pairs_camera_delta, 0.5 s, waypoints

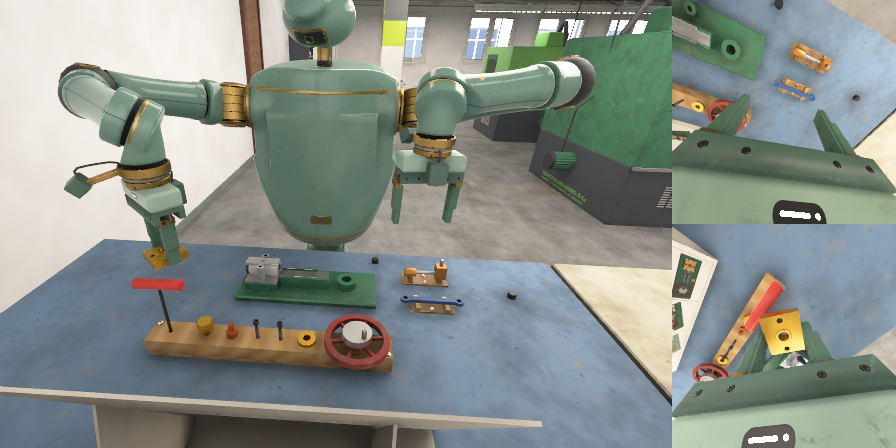R -286 44 552, -2 89 46, -73 -33 60, 47. L 162 -15 621, -2 89 46, 99 -2 10, 90. Base. Camera 473, 2 -89 -46

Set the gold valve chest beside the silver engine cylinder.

R: position x=+80 y=+0 z=+86 rotation rx=+0.8 ry=-21.5 rz=-11.1 grip=-9 | L: position x=+81 y=+16 z=+1 rotation rx=+0.1 ry=+0.2 rz=-0.5 | base forward=+0 left=+0 turn_left=+0.0
